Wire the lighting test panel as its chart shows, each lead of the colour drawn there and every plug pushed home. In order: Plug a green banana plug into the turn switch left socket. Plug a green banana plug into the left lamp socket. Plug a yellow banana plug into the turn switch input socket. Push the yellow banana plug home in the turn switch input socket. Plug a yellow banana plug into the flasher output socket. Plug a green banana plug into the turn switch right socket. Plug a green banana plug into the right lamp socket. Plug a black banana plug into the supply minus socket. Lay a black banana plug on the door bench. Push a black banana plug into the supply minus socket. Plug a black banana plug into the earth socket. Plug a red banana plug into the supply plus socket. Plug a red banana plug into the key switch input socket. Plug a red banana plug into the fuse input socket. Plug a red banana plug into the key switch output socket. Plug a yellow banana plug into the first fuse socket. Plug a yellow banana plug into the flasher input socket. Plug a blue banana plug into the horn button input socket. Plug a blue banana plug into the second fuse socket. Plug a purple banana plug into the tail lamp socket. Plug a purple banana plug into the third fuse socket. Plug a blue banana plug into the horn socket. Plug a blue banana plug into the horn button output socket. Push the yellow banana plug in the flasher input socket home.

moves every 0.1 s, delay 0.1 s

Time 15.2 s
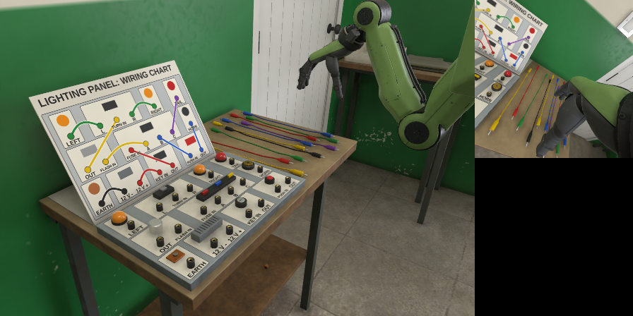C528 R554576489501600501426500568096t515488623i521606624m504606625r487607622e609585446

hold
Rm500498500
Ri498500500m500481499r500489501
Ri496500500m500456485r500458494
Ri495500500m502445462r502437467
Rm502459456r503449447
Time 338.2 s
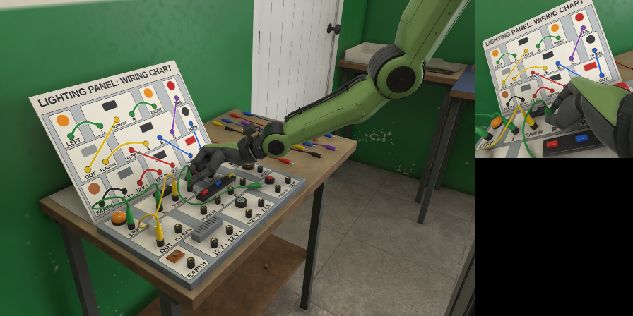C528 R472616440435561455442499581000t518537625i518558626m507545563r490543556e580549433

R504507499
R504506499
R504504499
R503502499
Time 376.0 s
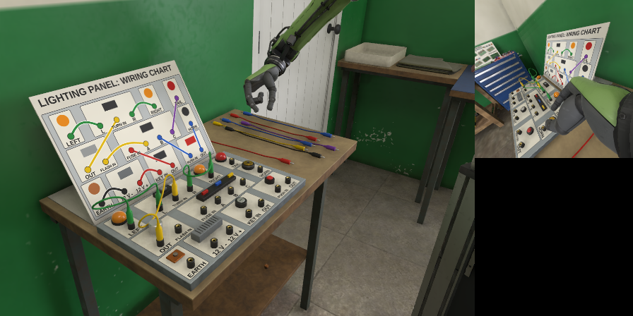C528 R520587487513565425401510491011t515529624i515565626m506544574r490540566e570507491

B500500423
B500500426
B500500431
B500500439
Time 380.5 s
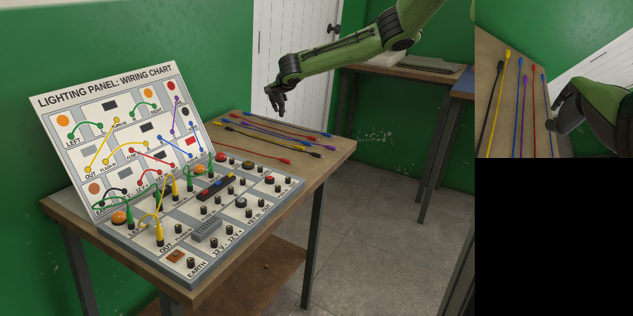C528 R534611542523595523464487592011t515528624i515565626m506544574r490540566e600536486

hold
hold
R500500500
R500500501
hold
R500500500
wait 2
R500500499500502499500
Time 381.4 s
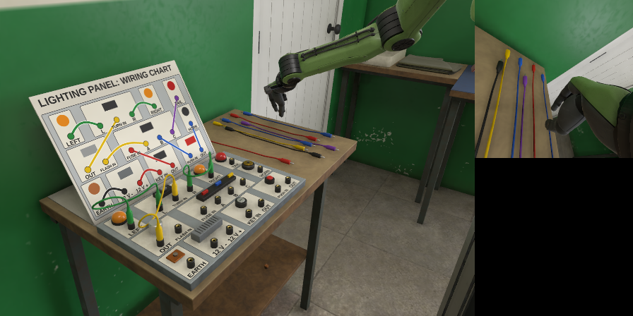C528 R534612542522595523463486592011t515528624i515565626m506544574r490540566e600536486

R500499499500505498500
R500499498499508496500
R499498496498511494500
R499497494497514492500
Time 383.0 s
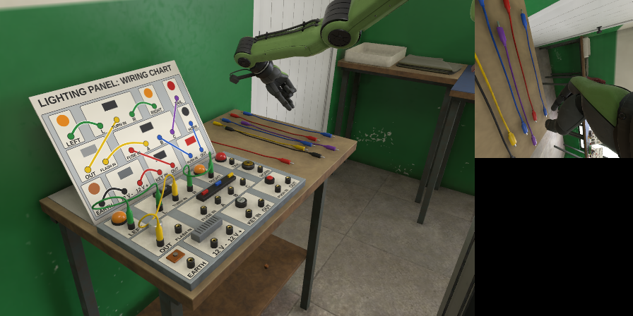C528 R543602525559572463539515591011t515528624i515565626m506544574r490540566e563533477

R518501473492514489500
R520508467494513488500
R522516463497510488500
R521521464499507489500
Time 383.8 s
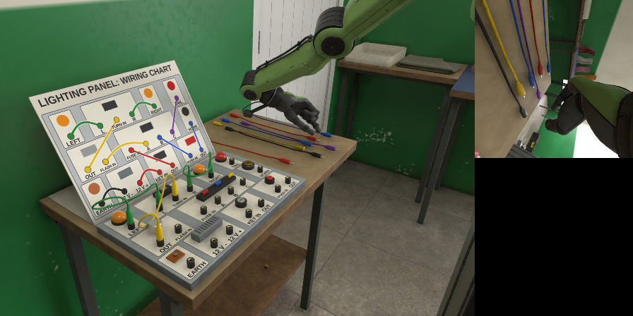C528 R559612499564551442564507576011t515528624i515565626m506544574r490540566e557537468

R503507493501500499500
R502503497
hold
hold
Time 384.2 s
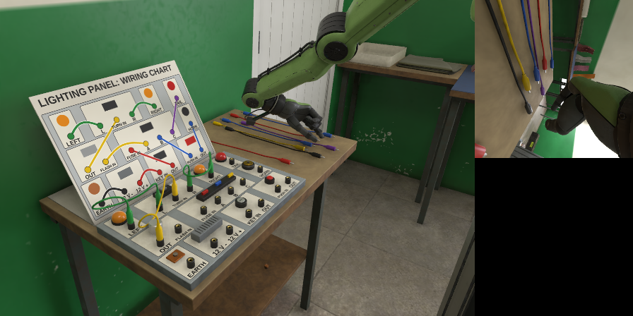C528 R560615496564551442564505576011t515528624i515565626m506544574r490540566e558539466

hold
hold
R499500500
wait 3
R500502500501500501500
R500505500503500501500
R500511499505501503500
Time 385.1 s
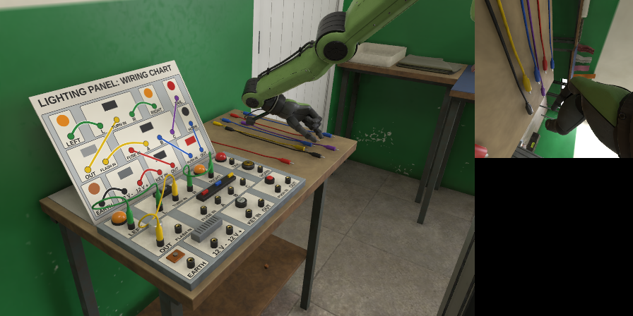C528 R560616496564552443564505576011t515528624i515565626m506544574r490540566e557539466

R500516498507501504500
R499516498508501504500
R500516499508501504500
R500514500506501505500
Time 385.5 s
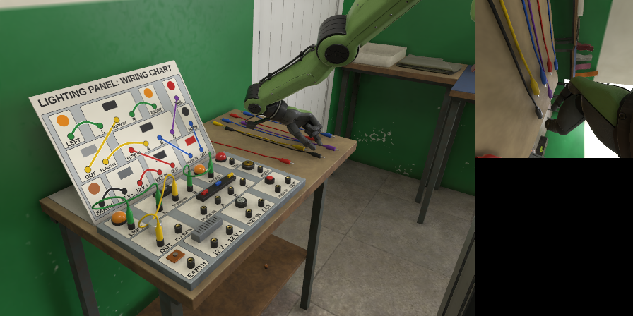C528 R559622496560561448565501576011t515528624i515565626m506544574r490540566e558540464

R500513500504500504500
R499510500503500503500
R500507500502500502500
R500505500501500502500
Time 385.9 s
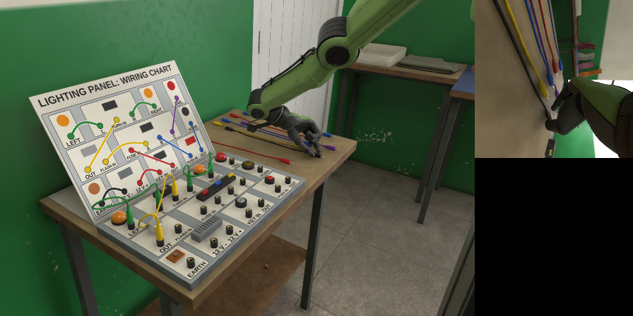C528 R559627496556567451566500575011t515528624i515565626m506544574r490540566e558541463

hold
R500501499
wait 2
R500501500
Rt500503500i500494499
R501501500t500504500i501494500
Ri501494500
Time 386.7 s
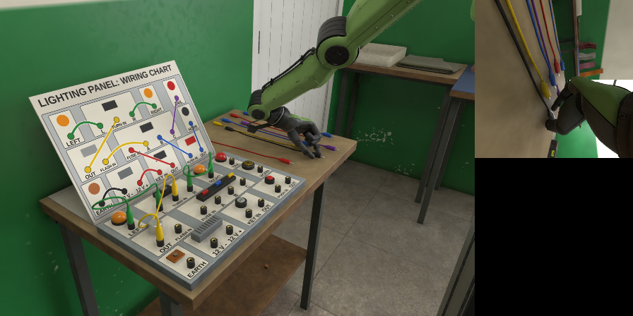C528 R559628496555568452566500576010t515529624i515565626m506543574r490540566e557541463

Rt500504500i501494500
Rt500504500i501493499
Ri501492499
Rt500504500i501492499
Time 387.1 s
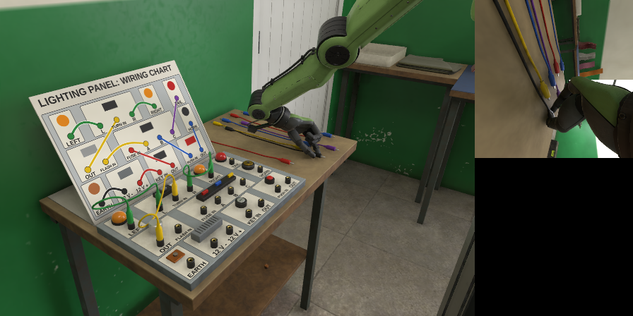C528 R559628496555568452566500575003t515534624i515561626m506544574r490540566e558541463

Rt500505498i501492497
Rt501515495i503482493m500500498r500500498
Rt503525490i505473487m500500497r500500497
R499500499500500500500t503526488i506471486
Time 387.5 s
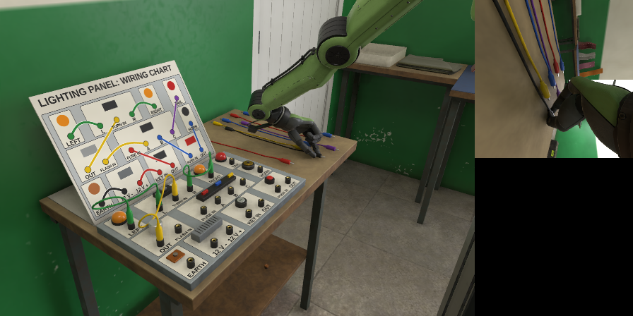C528 R560628496555568452566500575001t515535624i516558626m506544574r490540565e558541463

R499499500t503526489i506471486m500500497r500500497
R499496500500501499500m500500497r500500497
R499492501500502498500t502519493i504478491m500500497
R498489502499503498500t501511496i502486495m500500497r500501497
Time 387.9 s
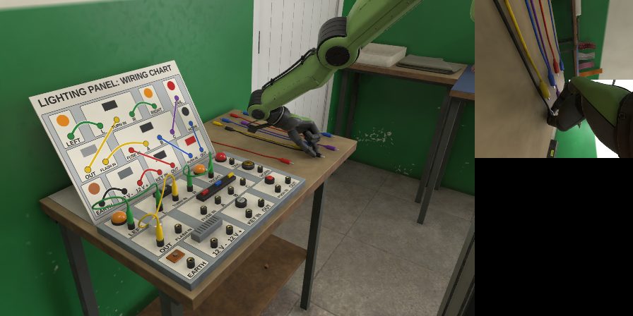C528 R559627496556567452566499575000t515536624i516557626m506544570r490540561e558541463

R498487502499503497500m500500497
R498487502499503497500m500500497r500501497
R498489501499502497500m500500497
R499491501500502498500
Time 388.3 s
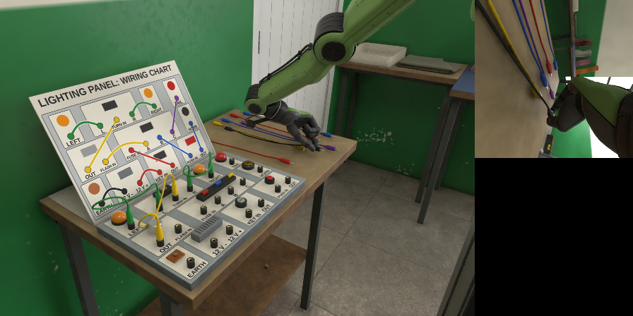C528 R559622497556565449569498572001t515535624i516558626m506544566r490541558e556539464

R500495500t502513496m500501497r500501499
R500497500
R500499499499500500500
hold
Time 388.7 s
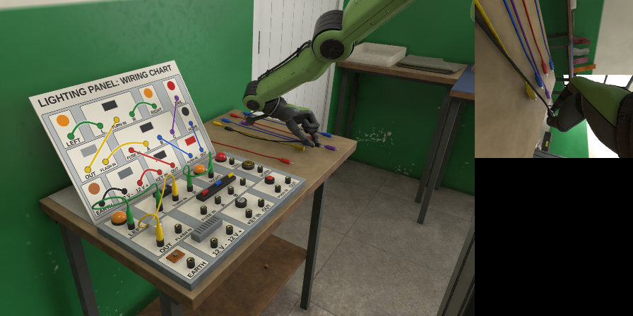C528 R558620497556564447570496571001t515535624i516558626m506545563r490542556e555538465

R500500500500500500500
hold
hold
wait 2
R500497500
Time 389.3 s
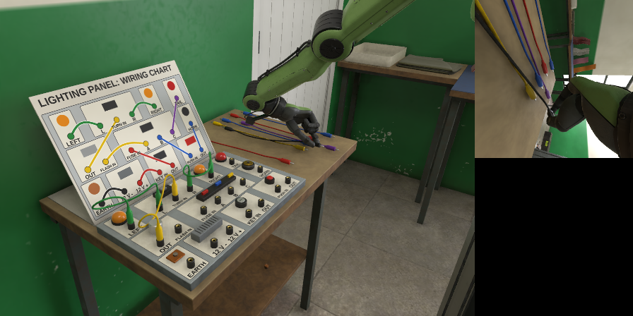C528 R558620497556563447570497571001t515535624i516558626m506545563r490542556e555538465

R500491500e500491500
R500483499e500483500
R500478499e500478500
R501478499e499477500
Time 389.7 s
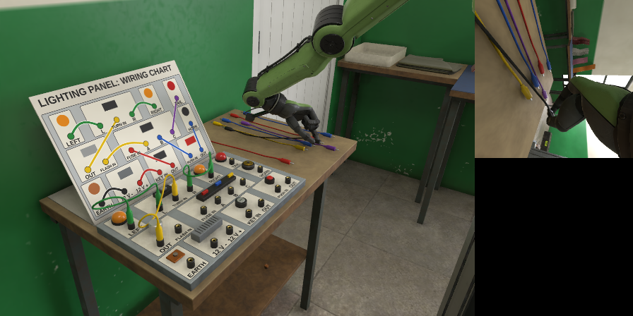C528 R558616497556563447570497571001t515535624i516558626m506545563r490542556e555534465

R501484499e499483500
R500492500
hold
hold
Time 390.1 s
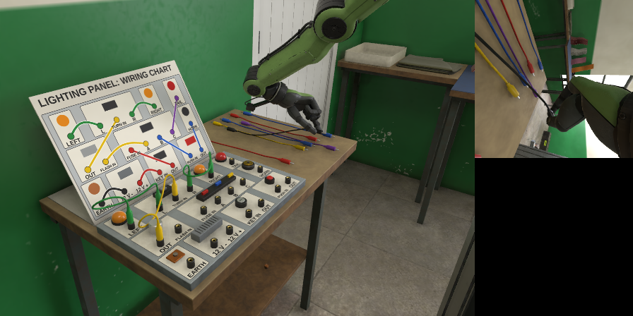C528 R558609497556563447570497571001t515535624i516558626m506545563r490542556e555527465

hold
hold
R498499499499499501500
R494498500498497501500
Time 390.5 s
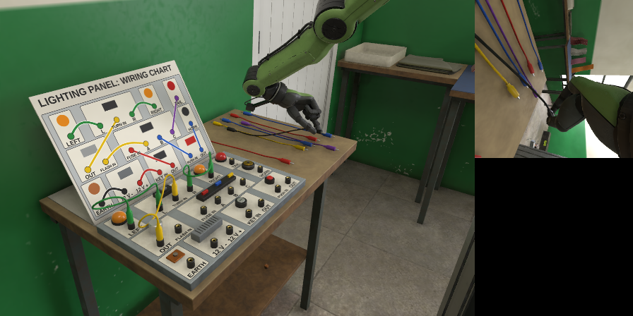C528 R558609497557563447570497571001t515535624i516558626m506545563r490542556e555527465

R489496501496493503500
R487495503495490504500
R486493506495487505500
R486491509495485506500
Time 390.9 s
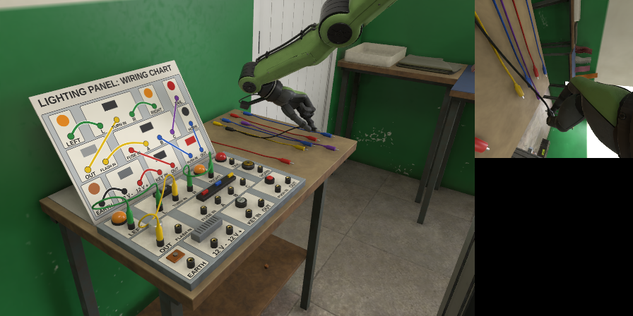C528 R553608498560563450562504579001t515535624i516558626m506545563r490542556e558529465

R488489511495484506500
R491487512497483506500
R493485513498483505500
R495484512499483505500
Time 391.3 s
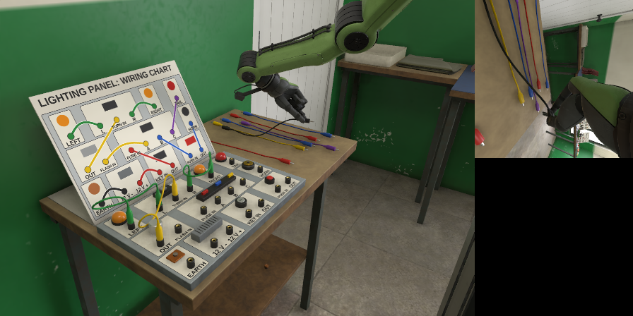C528 R548603504565566462539513591001t515535624i516558626m506545563r490542556e568533468

R496482511500483505500r500501499
R497482510501483504500t502514495i503485494
R498480509502484504500t502513496i503486495
R498478507503484504500i502486495
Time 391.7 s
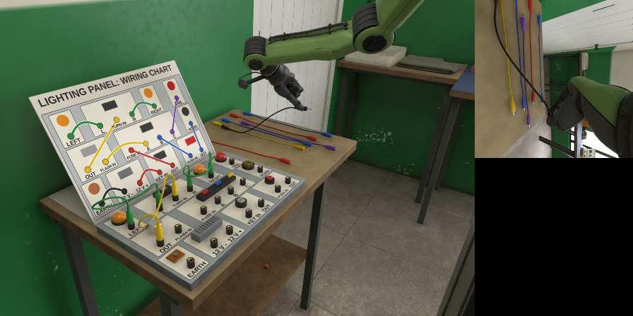C528 R546595509568570480514514598001t515535624i516557626m506545563r490543555e579535472

R499476505504483504500
R500475504505483504500
R501474503505484504500t501514495i502485494
R502473503506484504500
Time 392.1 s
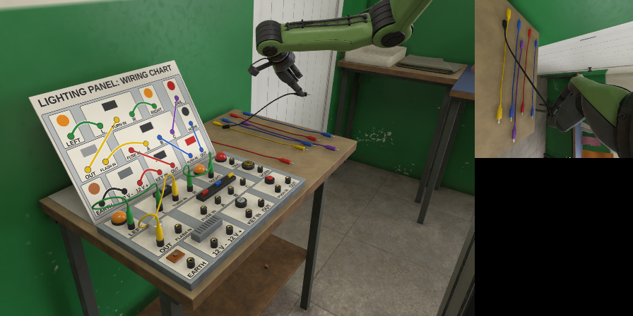C528 R546585512566575502489508599001t516535624i516558626m506545562r490543555e591532478

R502472503507484504500t501513496i502486495
R501470502507485504500t502516495i503484494
R500469502508486503500t501513496i502487496
R500468502508485503500t502516495i503484494
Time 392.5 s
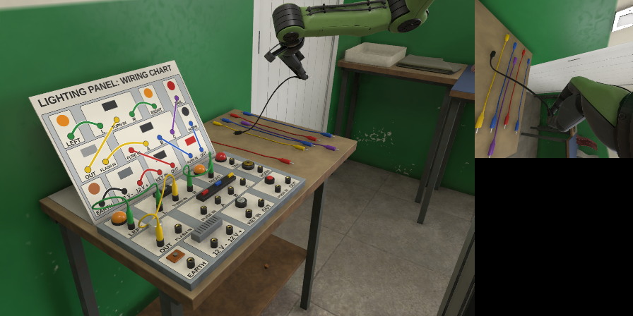C528 R545572514558577525465496594001t516535624i516558626m506545562r490543555e601525486

R499467502509485503500t501512496i502486495
R499467502509485502500
R498469501509487501500
R498471501509488500500
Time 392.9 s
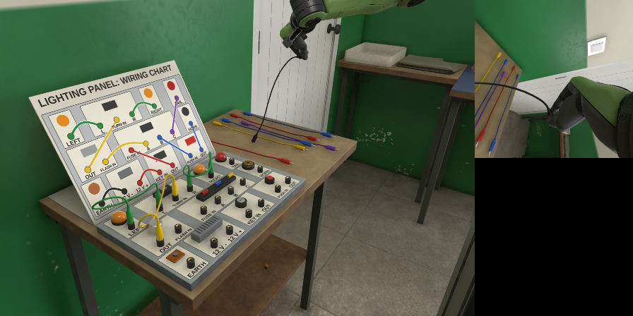C528 R544558515547574547446482582001t516536624i516558626m506545562r490543555e606511496

R497473501508489499500
R497475500508489498500
R496474500509489497500
R496473500510489496500
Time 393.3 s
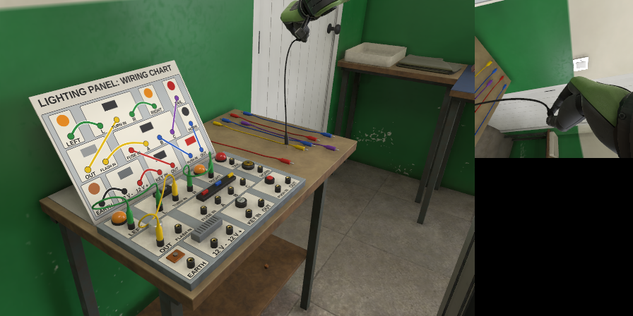C528 R543546516539567564432474569001t516535624i516558626m506545562r490543555e605496503

R495476500510491496500
R495481500508493496500
R496488501506496497500
R497493501503498499500
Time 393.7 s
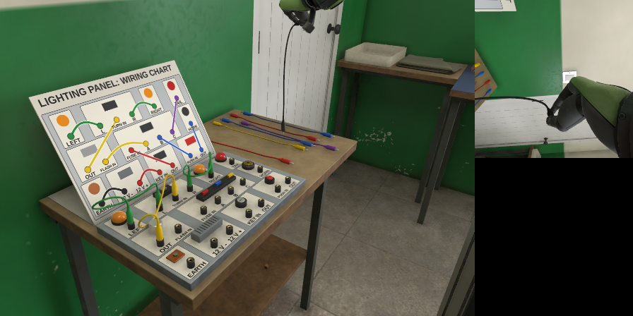C528 R540536516533555577423469556001t516535624i516558626m506545562r490543555e597480507

R499496501501499500500
hold
hold
hold
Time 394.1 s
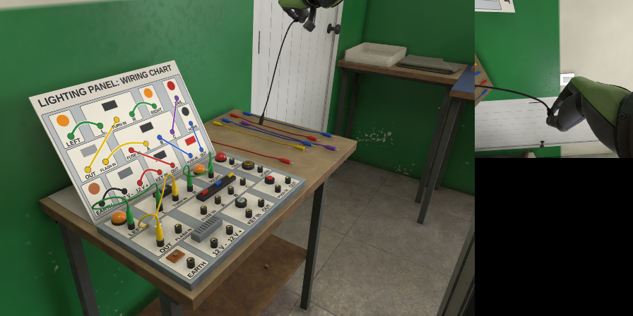C528 R540535517532554578422469554001t516535624i516558626m506545562r490543555e595477507

hold
hold
hold
hold
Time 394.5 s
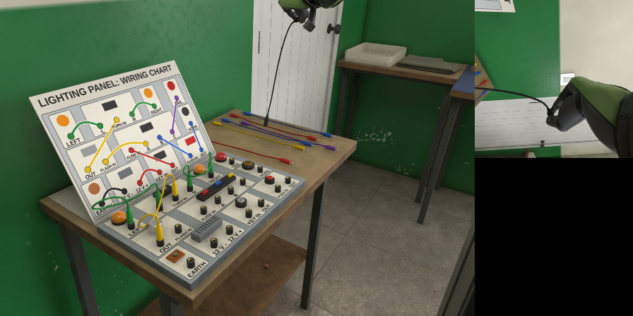C528 R540535517532554578422469554001t516535624i516558626m506545562r490543555e595477507

hold
hold
hold
hold
